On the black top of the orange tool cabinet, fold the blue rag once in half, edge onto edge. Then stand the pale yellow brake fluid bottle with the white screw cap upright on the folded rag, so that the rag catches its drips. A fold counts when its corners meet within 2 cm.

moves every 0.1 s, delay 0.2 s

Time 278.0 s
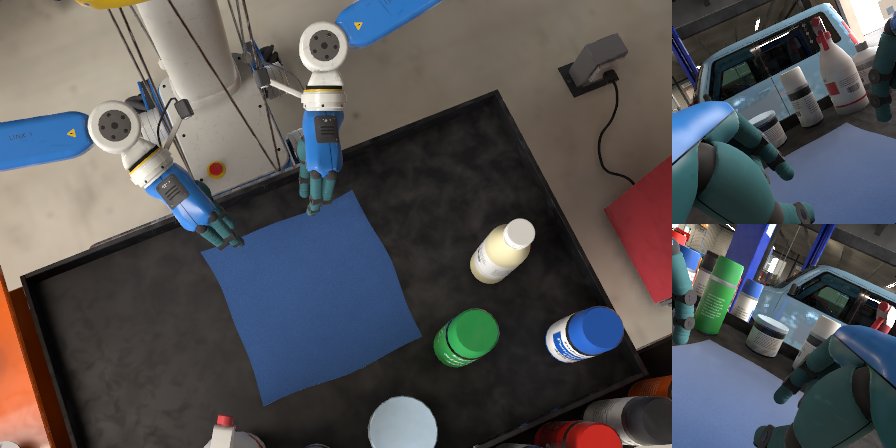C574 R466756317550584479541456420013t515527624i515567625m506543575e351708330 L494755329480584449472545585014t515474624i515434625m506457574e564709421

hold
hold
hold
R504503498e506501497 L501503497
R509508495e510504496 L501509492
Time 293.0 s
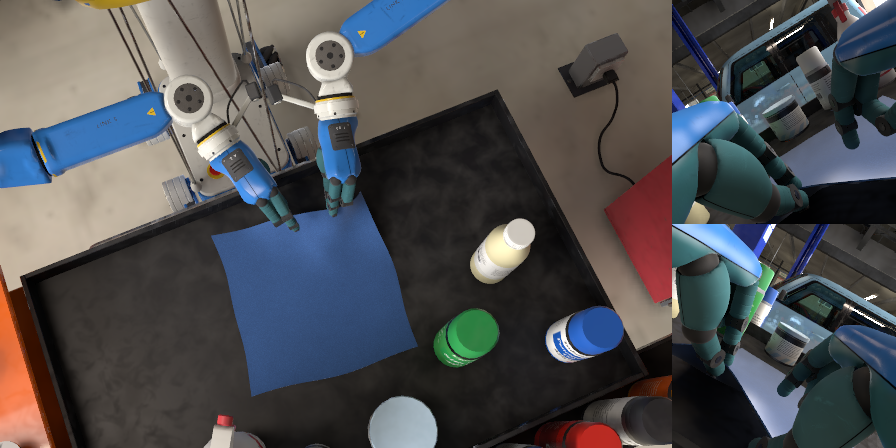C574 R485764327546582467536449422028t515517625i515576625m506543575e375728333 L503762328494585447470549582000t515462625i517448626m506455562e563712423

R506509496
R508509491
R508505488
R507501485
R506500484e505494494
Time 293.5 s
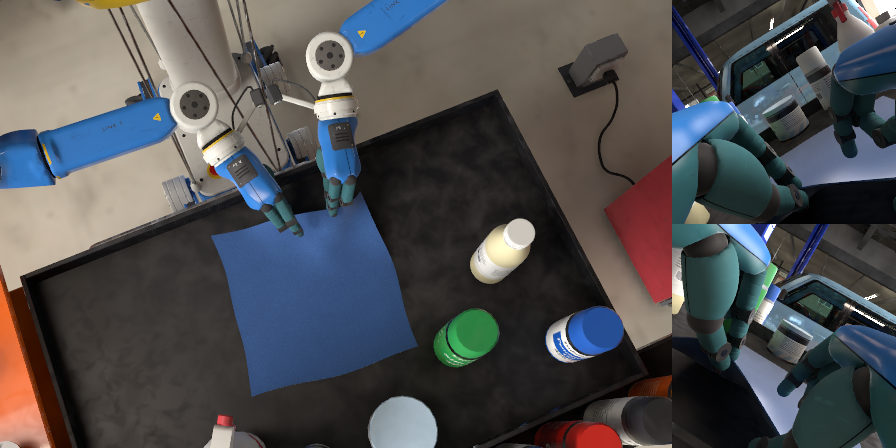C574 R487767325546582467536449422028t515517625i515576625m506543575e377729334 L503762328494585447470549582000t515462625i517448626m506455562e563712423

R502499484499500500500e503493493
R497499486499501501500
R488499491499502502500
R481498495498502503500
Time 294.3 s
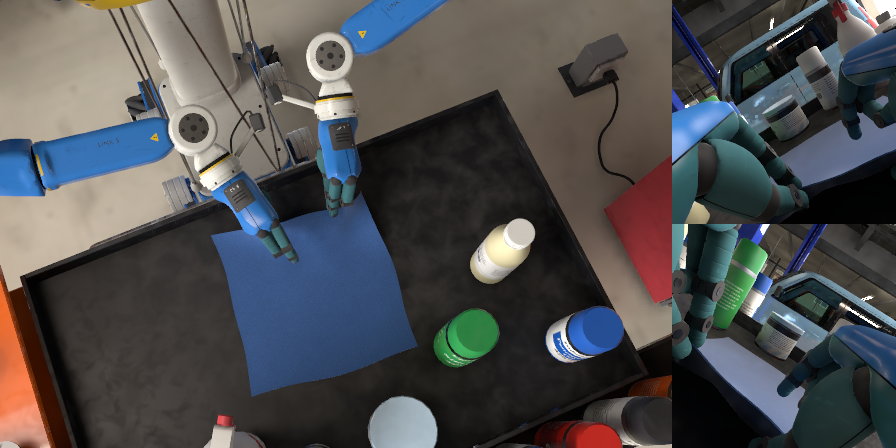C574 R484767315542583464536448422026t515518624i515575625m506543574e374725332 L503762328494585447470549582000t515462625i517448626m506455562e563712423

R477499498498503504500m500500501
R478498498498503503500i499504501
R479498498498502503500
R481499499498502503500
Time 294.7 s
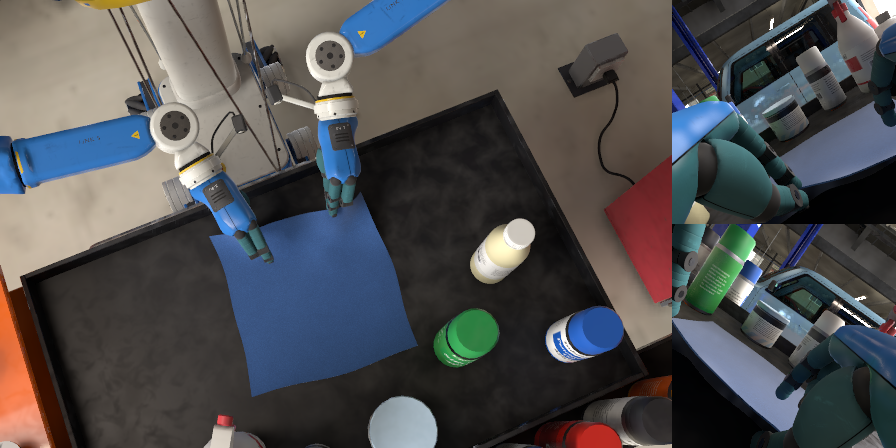C574 R475768314537584461535448422022t515521624i516573625m506543574e368723332 L503762328494585447470549582000t515462625i517448626m506455562e563712423

R488499500e494495499
R495499500
hold
hold
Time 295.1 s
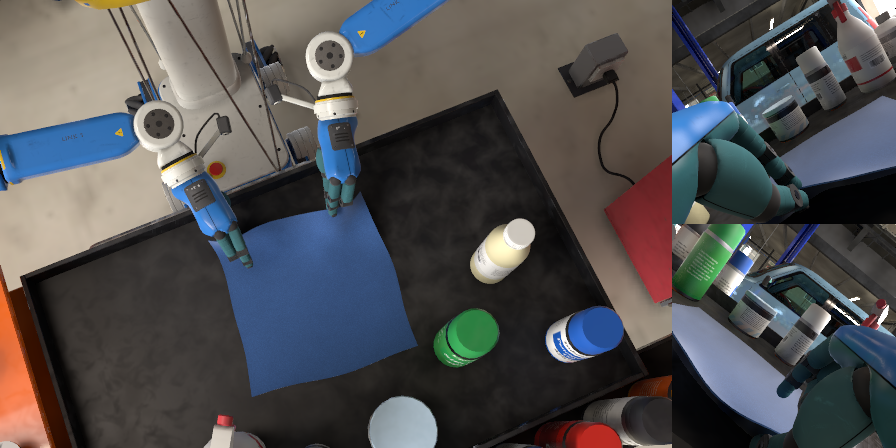C574 R468768313533584458535448422025t515519624i515575626m506543574e363722333 L503762328494585447470549582000t515462625i517448626m506455562e563712423

hold
Rt500504500i500495500
Rt500505500i500494500
Rt500505500i500494499
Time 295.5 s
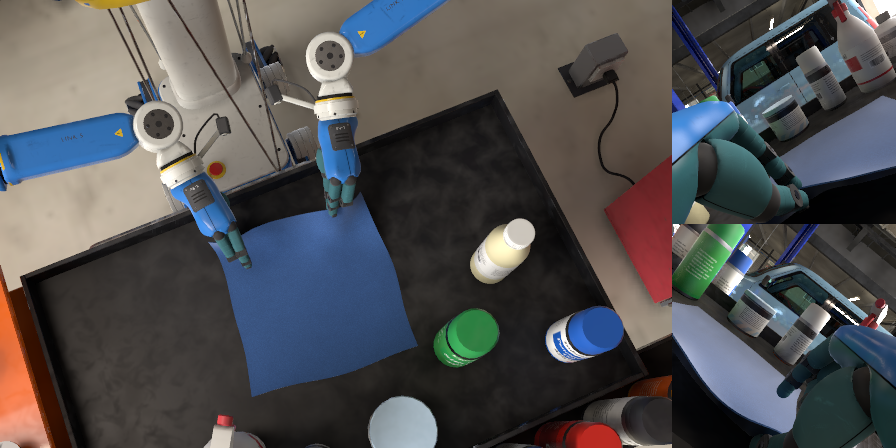C574 R468768313533584458535448423025t515519624i515575626m506543574e363721332 L503762328494585447470549582000t515462625i517448626m506455562e563712423

Rt500504500i500493499
Rt500504500i500494500
Ri500496500
Rt500504500i500496500
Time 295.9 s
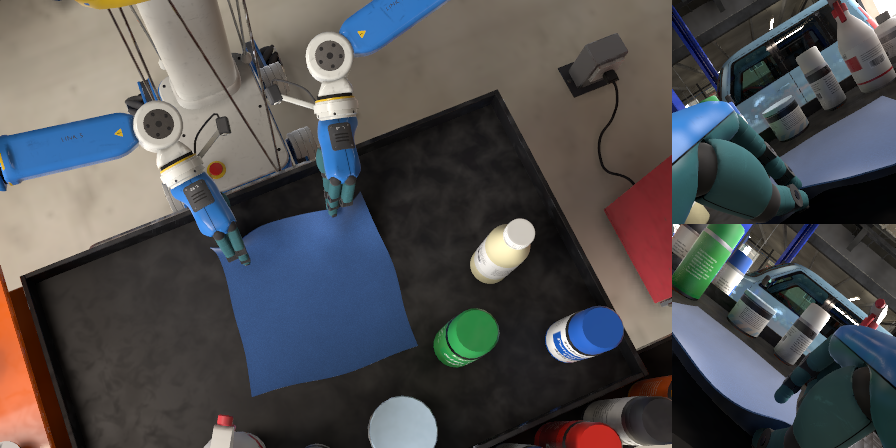C574 R468768313533584458535448423015t515525624i515567625m506543574e363721332 L503762328494585447470549582000t515462625i517448626m506455562e563712423

Rt500504500i500495500
Rt500504500
Rt500504500i501495500
Rt500504500i501495500
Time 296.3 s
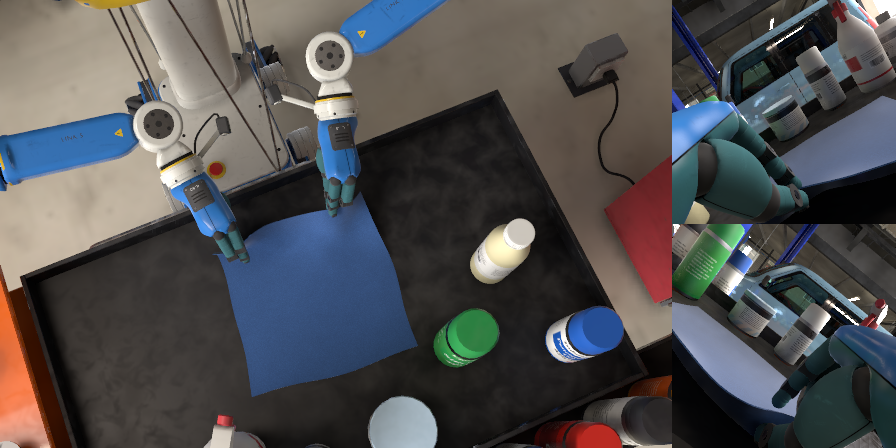C574 R468768313533584458535448423008t515529624i515561625m506543574e364721332 L503762328494585447470549582000t515462625i517448626m506455562e563712423

Rt500504500i501495500
Rt499504500i500495500
Rt499504500i500495500
Rt500505500i501495499
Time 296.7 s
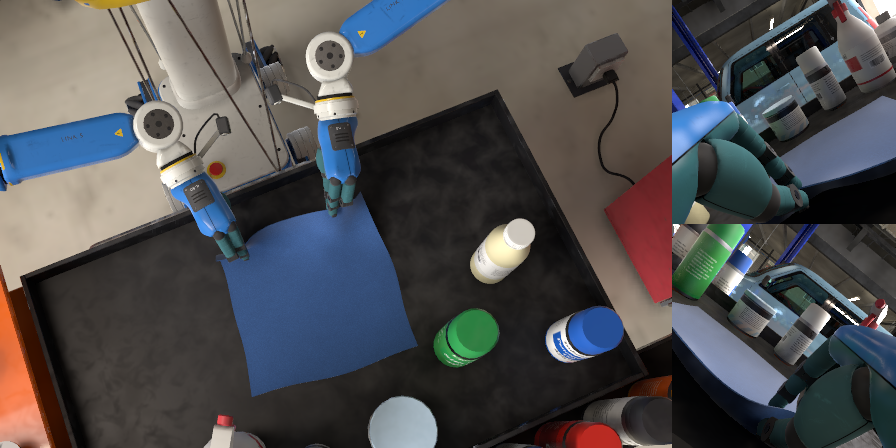C574 R468768313533584458535448423001t516534624i516556626m506543575e364721332 L503762328494585447470549582000t515462625i517448626m506455562e563712423

Rt500505500i501494499
Rt500505500i501495499
Rt500506500
Rt500508499i501494498
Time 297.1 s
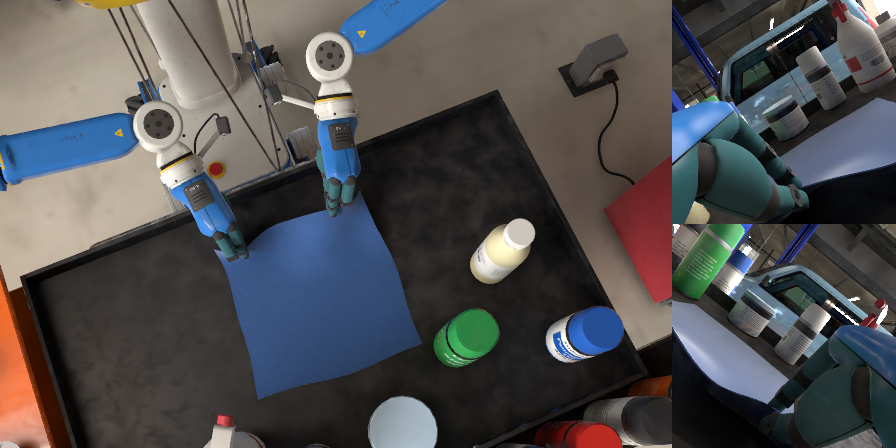C574 R468768313533584458535448423000t515537625i517553626m506543575e364721332 L503762328494585447470549582000t515462625i517448626m506455562e563712423

Rt500507498i500495499
Rt501512496i501490497m500500498
Rt502517494i503485494m500500497
Rt502518494i503483494m500500497
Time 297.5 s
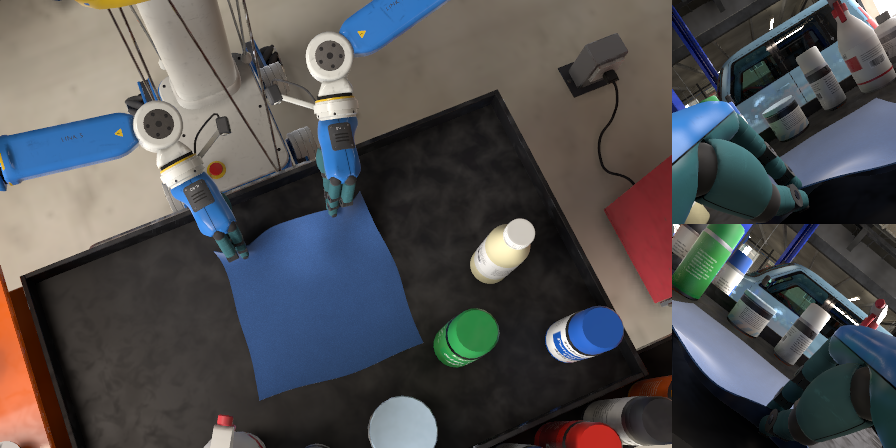C574 R468768313533584458535448423000t514537626i516552626m506543575e364721332 L503762328494585447470549582000t515462625i517448626m506455562e563712423

Rm500500497
Rm500500497
Rm500500497
R499499501m500500497
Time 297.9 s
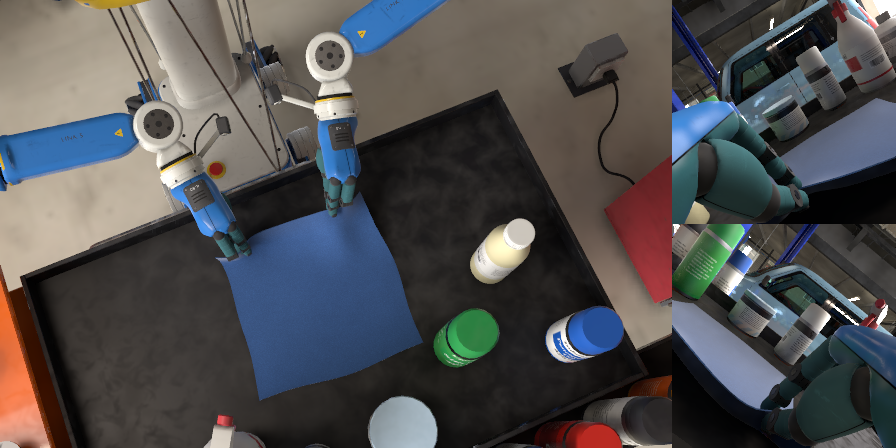C574 R468768313533584458535448423000t514540625i522549625m506543571e364721332 L503762328494585447470549582000t515462625i517448626m506455562e563712423

Rm500500497
Rm500500497
Rm500500497
R499496500m500500497 L499498501500499499500
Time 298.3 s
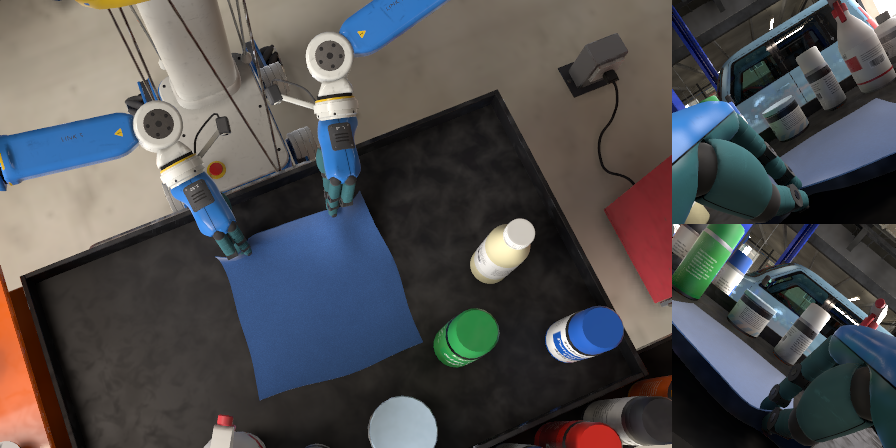C574 R468768313533584458535448423000t514540625i523549625m506543567e363721332 L503762328494585447470549582000t515462625i517448626m506455562e563712423

R497490500502500500500m500501498 L499497500501497497500
R495485499503500501500 L498497500503495495500
R494483498504499501500m500501499 L498497500503494494500
R495485498503499501500m500501499 L498497501503495495500
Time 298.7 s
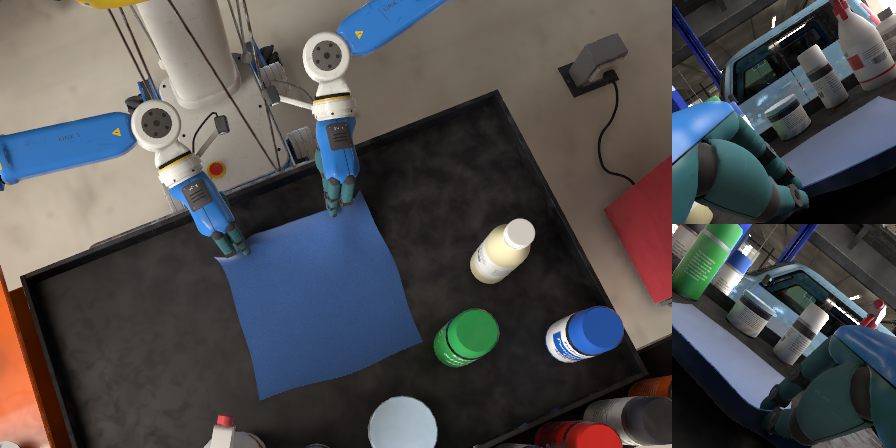C574 R467766313533585459535449422000t514540625i523549625m506544564e363720332 L503762328497585448469549581000t515462625i517448626m506455562e563713423

R497490499502500500500
hold
L501498501500499499500
hold
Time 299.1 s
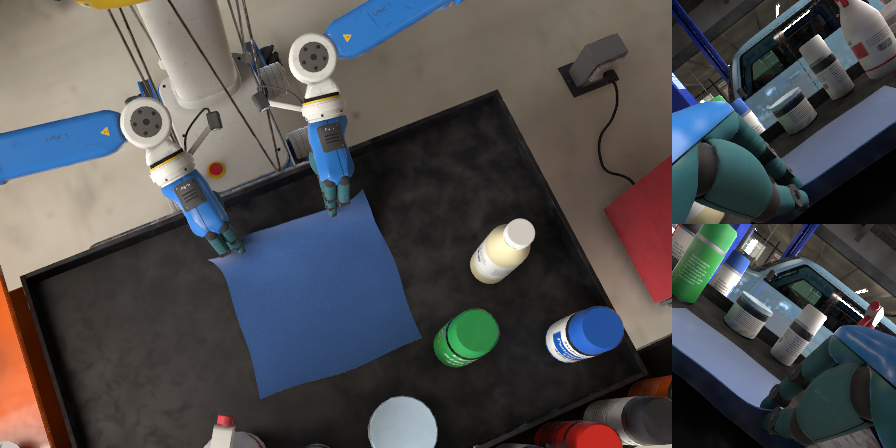C574 R466761312533587463536452420000t514540625i523550625m506545563e361717330 L503761328504587451467548581000t515462625i517448626m506455562e561715419

hold
R502493494503502502500 L504494493503502500500e505488492
R507487487507504505500e514487486 L508488484507503501500e508478485
R512482477510504507500e519480481 L513483474511504502500e509468480
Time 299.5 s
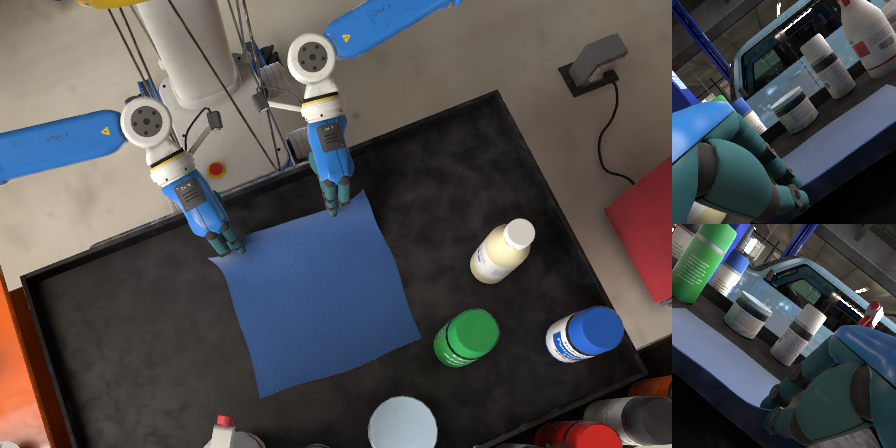C574 R466761312532587463536452420000t514540625i523550625m506545563e361717330 L503761328505587451467548581000t515462625i517448626m506455562e560715418

R514481471513503508500e520475480 L515481468513505503500e508465477
R514483466514501508500e517473481 L516482463515504504500e505464473
R513485464515500507500e516473482 L515484462516503505500e500466470
R513489462516499507500e517475485 L514488461517502505500
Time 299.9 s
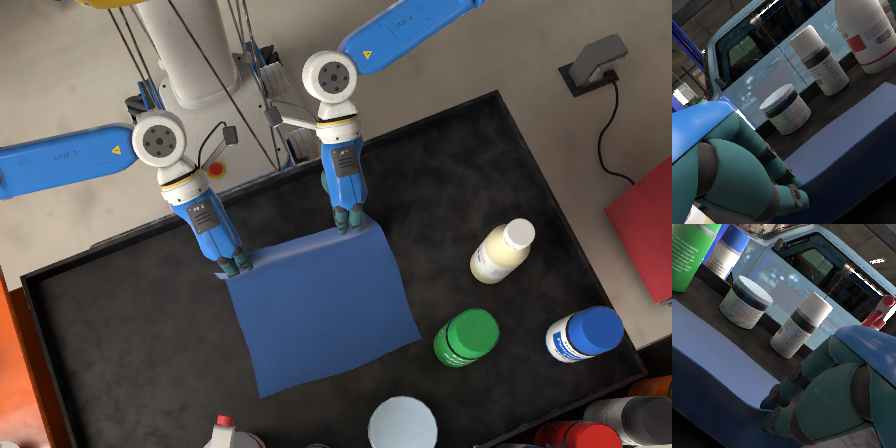C574 R471755303522594475536468412000t514540625i523550625m506545563e367710324 L507756318500593464471534589000t515462625i517448626m506455562e563705411

R513494462516498506500e520478487 L515492460517502505500
R513499462516498506500 L515497459517502505500
R512504462515498506500 L515502460516501505500
R511505468513498505500 L513504466514501504500
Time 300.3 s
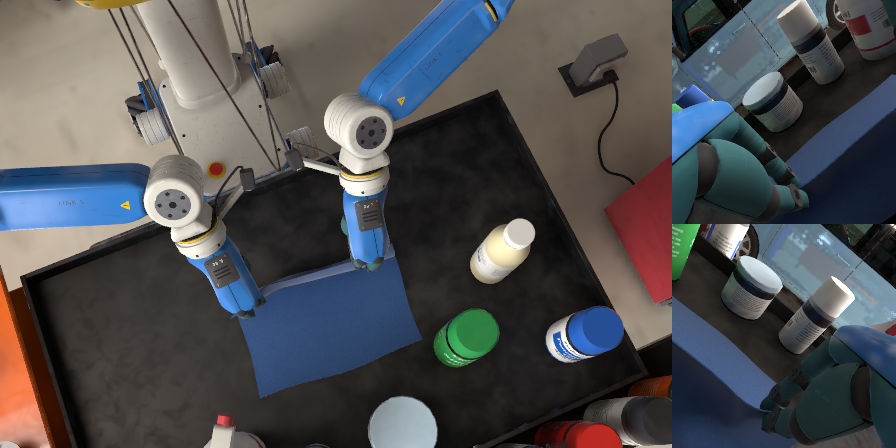C574 R476753289514599496539491409000t514540625i523550626m506545563e374701318 L513753303493599487472511595000t515462625i517448626m506455562e562693399

R508504476509499504500 L510503475511501503500
R504501487505499502500 L506501486
hold
L501498501500500500500
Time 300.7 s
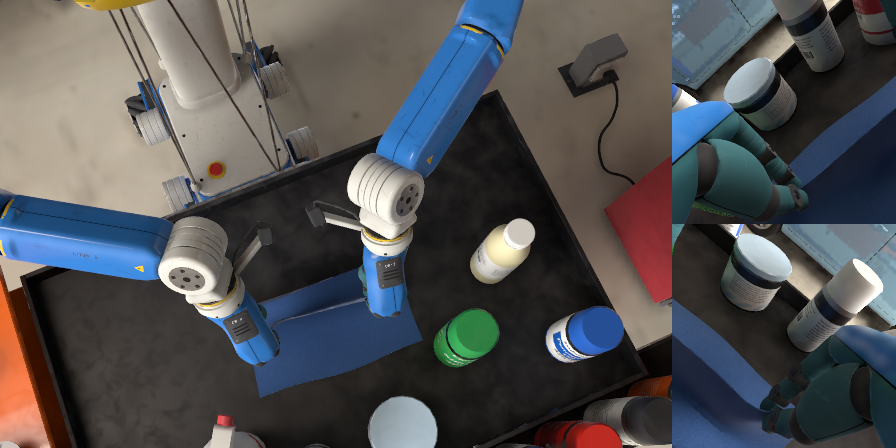C574 R480755278507599512541508409000t514541625i523550626m506545563e384697315 L517755291488599505473492596000t515462625i517448626m506455562e555689387

hold
hold
hold
hold
